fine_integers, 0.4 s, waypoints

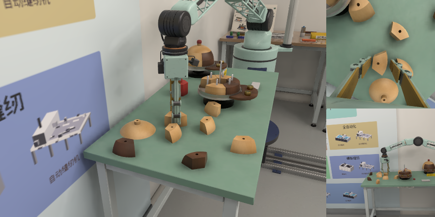R 993 -474 45, 0 0 -100, 99 16 0, 72. Base. Camera 1923 -397 512, -90 -12 -43, -12 99 -2
99345,-47417,4524,-20357,-23915,7,7160,0,0,0

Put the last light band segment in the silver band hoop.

99369,-47424,4544,-20467,-23833,2,3158,0,0,0
